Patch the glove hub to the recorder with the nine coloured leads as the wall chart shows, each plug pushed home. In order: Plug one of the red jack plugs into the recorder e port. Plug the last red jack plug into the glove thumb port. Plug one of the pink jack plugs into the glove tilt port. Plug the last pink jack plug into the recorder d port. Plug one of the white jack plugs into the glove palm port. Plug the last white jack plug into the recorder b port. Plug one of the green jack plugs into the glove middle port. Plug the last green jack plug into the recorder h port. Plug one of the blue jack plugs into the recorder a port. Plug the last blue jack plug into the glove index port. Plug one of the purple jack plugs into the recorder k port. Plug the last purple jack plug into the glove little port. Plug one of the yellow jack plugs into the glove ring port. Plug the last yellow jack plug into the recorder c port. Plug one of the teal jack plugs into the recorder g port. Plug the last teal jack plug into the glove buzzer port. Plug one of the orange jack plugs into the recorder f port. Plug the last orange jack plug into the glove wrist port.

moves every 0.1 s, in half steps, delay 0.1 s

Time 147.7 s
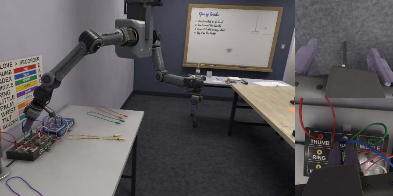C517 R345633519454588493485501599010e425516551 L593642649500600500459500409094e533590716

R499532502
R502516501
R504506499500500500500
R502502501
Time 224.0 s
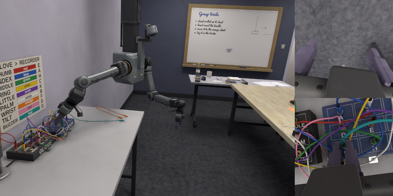C517 R369637562443582507512500599010e454562620 L579707723500600500458500409094e519655791

hold
hold
hold
R502504501
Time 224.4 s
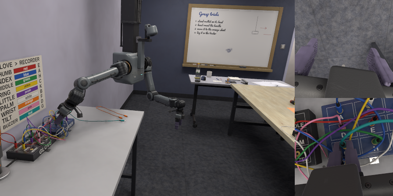C517 R369638562443582507511500599010e454563619 L579707723500600500458500409094e519655791

R502508501
R502510501
R502512501
R500512500
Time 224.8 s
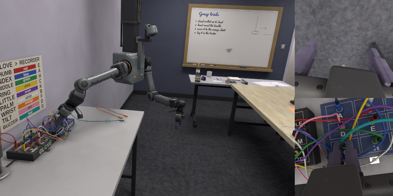C517 R370640562443582507511500599010e454564619 L579707723500600500458500409094e519655791

R500512500
R500512500
R502514501
R504518501501500498500
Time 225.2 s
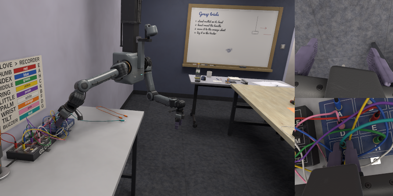C517 R369642562443582507512500599010e454565619 L578707723500600500458500409094e519655791

R506520502501498496500
R507520504
R509524505502498494500
Re492496499
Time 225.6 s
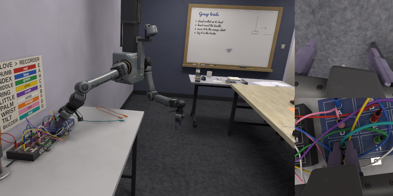C517 R370644562442581507511499599010e455566619 L578707722500600500458500409094e519655791

hold
hold
hold
R505510504501500496500
R503506503501500498513
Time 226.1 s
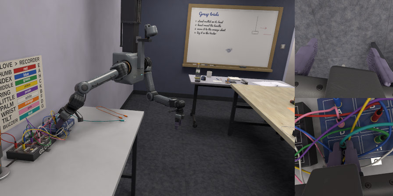C517 R370645562443582507511499599010e454566619 L578707722500600500458500409094e519655791

hold
hold
hold
R502502501
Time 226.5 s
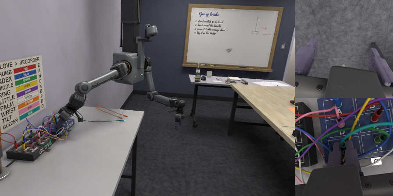C517 R370645562443582507510499599017e454566619 L578707723500600500458500409094e519655791

hold
R500498500
R502486501
R504468499499500502500
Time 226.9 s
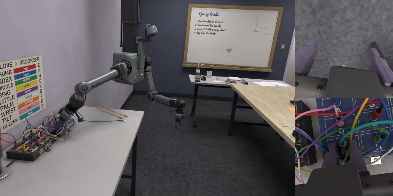C517 R370645562443582507510499599023e454566619 L578707723500600500458500409094e519655791

R512446502
R521430507501500498500
R532424513499500489500
R542428520498500480500
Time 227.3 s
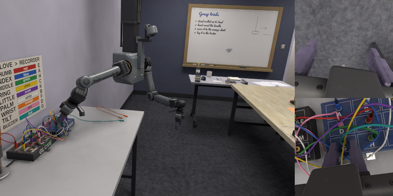C517 R372636562443582507510499599023e458560621 L579707723500600500458500409094e519655791

R552438528499498472500
R562446535498496468503
R570460544497498465500
R577472549497498463505e507428536
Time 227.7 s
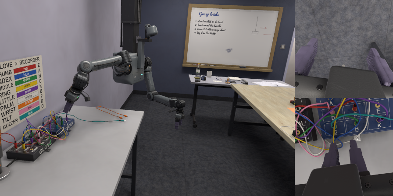C517 R384619568460591504508499600023e460544626 L578707723500600500458500409094e519655791

R579484554499498464500e505434535
R580494556499498464503e506446534
R580502556499496464500e504456531
R580510556499496464500e501462528
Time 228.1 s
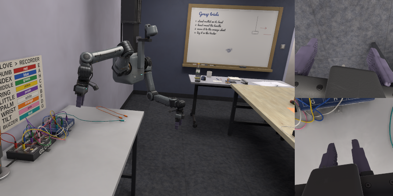C517 R401615580486599501506500600030e463530634 L579707723500600500458500409094e519655791

R578516558499498464500
R578520558499498464500
R576524557499496464500
R575528554499496464503e475472519
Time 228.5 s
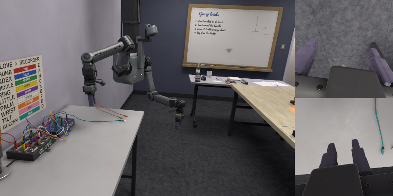C517 R418618592513599500504500600030e463523639 L579707723500600500458500409094e519655791

R573530554499498464500e462470519
R570532555501498465500e461482508
R568536554501496465500
R568540554499496464500
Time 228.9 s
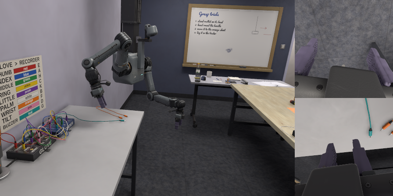C517 R435624605539592500502500600033e457518642 L578707723500600500458500409094e519655791

R566542554499496464500
R563544551501496465500
R558548547501498466500
R554550546501498466500
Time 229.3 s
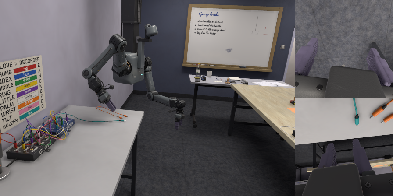C517 R449634616562578501498500600033e448522637 L579707723500600500458500409094e519655791

R544548538501496466500
R532544525501496471500
R518534515500498481500
R506522506501500490500
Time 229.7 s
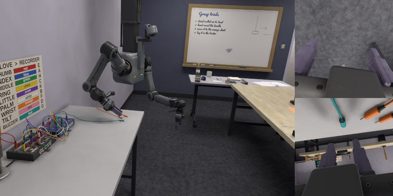C517 R459644624579561503496500600033e435535629 L579707723500600500458500409094e519655791

R502510501
R500504500
hold
hold
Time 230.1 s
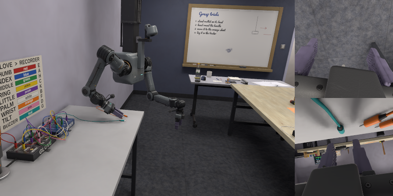C517 R460647625582557504496500600033e431540628 L579707723500600500458500409094e519655791

R500508500500500500493
R500518500
R498526499499502502500
R498528499
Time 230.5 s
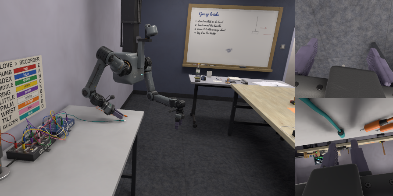C517 R460650625582557503496500600026e430541627 L579707723500600500458500409094e519655791

R500522500500502500500
R500514500500502500500
R500506500
hold
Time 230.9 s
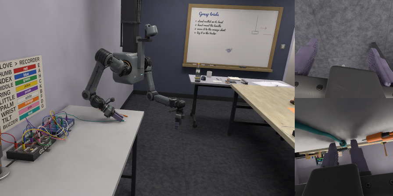C517 R460654625582558502497500600026e428545626 L579707723500600500458500409094e519655791

hold
R500500500500500500474
hold
hold
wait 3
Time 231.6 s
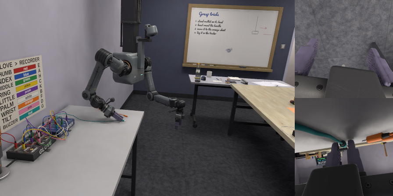C517 R460654625582558502497500600011e428545626 L579707723500600500458500409094e519655791

hold
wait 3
R496486499499500502500
R494470494500500506500
R481450481501498517500e542434525
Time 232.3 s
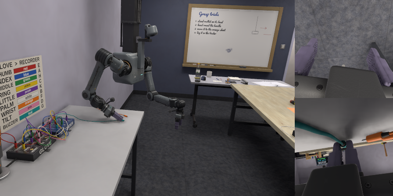C517 R460653625581558502498500600010e429544626 L579707723500600500458500409094e519655791

R466436468499498527500e559416537
R453432453498498531500
R443438443498496531500
R436446439498496531500
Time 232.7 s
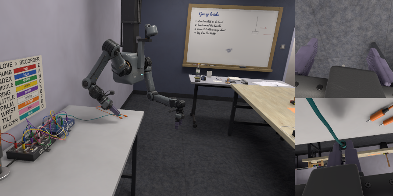C517 R453640618570572502497500600010e441528633 L579707723500600500458500409094e519655791

R433452436500498532500
R432456433499498534500
R430460430497498533500
R431464429496498532500e509496505
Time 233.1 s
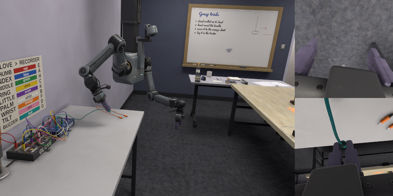C517 R438629604550587503494499600010e449522638 L578707723500600500458500409094e519655791

R427468429497498533500
R425470429497498533500
R425472427496498530500
R426476425496498530500
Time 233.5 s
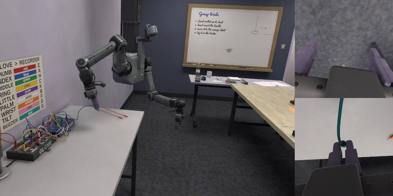C517 R424622590530595503493500600010e450522637 L578707723500600500458500409094e519655791

R423480426497496533500
R424482424497496535500
R424486424496498532500
R422492423496498532500
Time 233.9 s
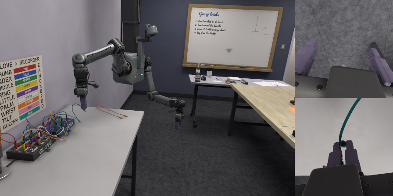C517 R407617574506600501490499600010e447529632 L578707723500600500458500409094e519655791

R420496423496498532500
R420504423494496532500
R422512423494496532500
R424522424495498534500
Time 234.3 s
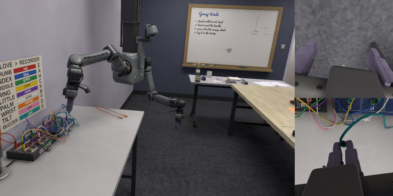C517 R388615554479598498488500599010e438540626 L578707723500600500458500409094e519655791

R427534427495498534500e454586479
R437550437496496532500
R446564446494496530500e468598487
R458568463494496525500e488580492
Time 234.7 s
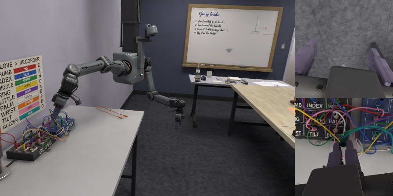C517 R373622539455589495487499599010e427559622 L578707723500600500458500409094e519655791

R473566479496496520500e502560494
R487552487e503540499
R493534496
R499516497500500500500
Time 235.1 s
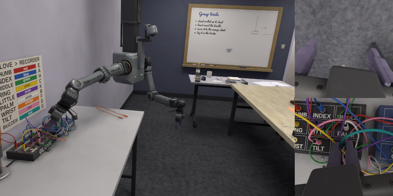C517 R367635533443582492485500599010e426574621 L579707723500600500458500409094e519655791

R498506499
hold
hold
R501502496
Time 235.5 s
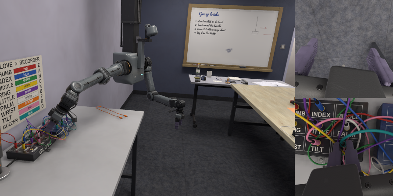C517 R366637533443582492485500599010e425575621 L579707723500600500458500409094e519655791

R501504492
R500508494
R501510498
R501510498
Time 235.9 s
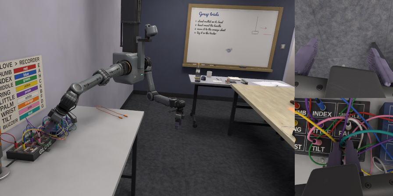C517 R366638532443582492485500599010e424578621 L578707723500600500458500409094e519655791

R502508501
R498506512499498502500
R496502526e534462494
R495498534e540466492
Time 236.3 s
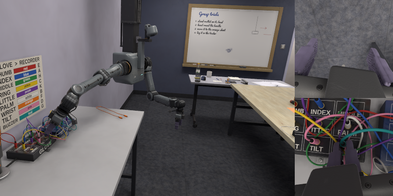C517 R366640532443582492485500599010e426576620 L578707723500600500458500409094e519655791

R492500542501502498500e551468492
R495498528501502498500
R502498494
R506500470
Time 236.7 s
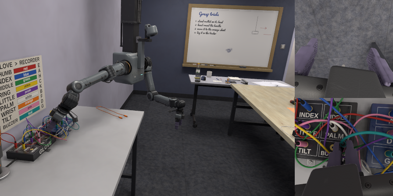C517 R365640540443582491485501599010e435570619 L579707723500600500458500409094e519655791

R504500463
R503498472
hold
R501500496
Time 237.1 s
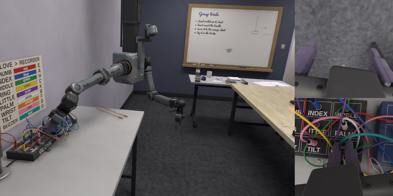C517 R366640534443582492485500599010e425577621 L578707723500600500458500409094e519655791

hold
hold
R500502506
R503504518
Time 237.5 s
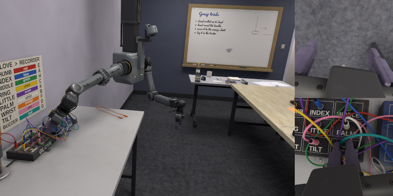C517 R366640533443582491485500599010e424577621 L579707723500600500458500409094e519655791

R503502530e540474492
R504500539
R503498543503502499500
R501498534
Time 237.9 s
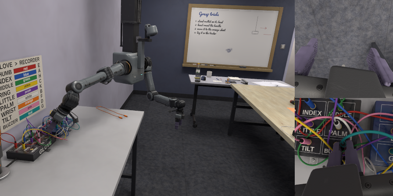C517 R366640538443582491485501599010e434572619 L579707723500600500458500409094e519654791

R499500502
R499502470
R497504457
R496500456
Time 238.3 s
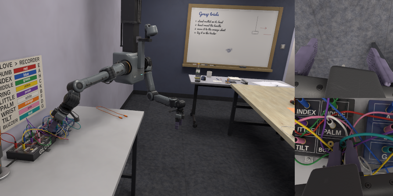C517 R367640540443582492486499599010e433572619 L579707723500600500458500409094e519654791

R498498468
R499498485
R501500492
hold
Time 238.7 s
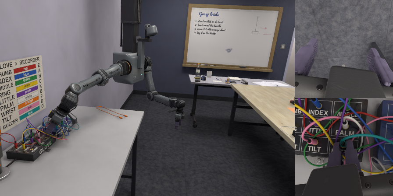C517 R366640533444582492486500599010e423578621 L579707723500600500458500409094e519654791

hold
hold
R500500500499500502500
R499500502
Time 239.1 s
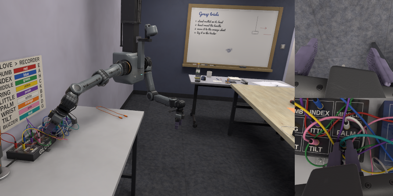C517 R366640533443582492486500599010e423579621 L578707723500600500458500409094e519654791

hold
R500502500
R500504500
R500506500
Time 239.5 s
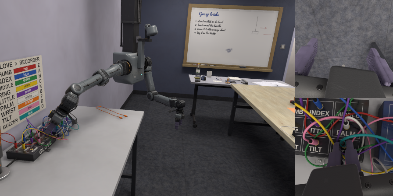C517 R366640533443581492486500599010e423578621 L579707723500600500458500409094e519654791

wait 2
R499502502
hold
R499502502
R499508502
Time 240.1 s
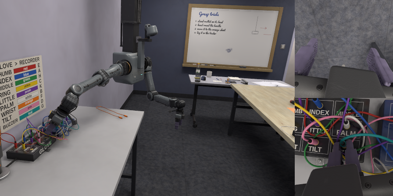C517 R366641533443581492486500599010e424579621 L579707723500600500458500409094e519654791

R499512502
R501516503501498498500
R503520505
R504520506
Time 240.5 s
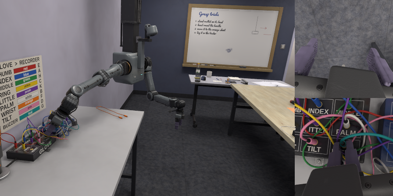C517 R366642533443581491485500599010e424579621 L578707723500600500458500409094e519654791

R504524508503500497500
hold
R504516508
hold
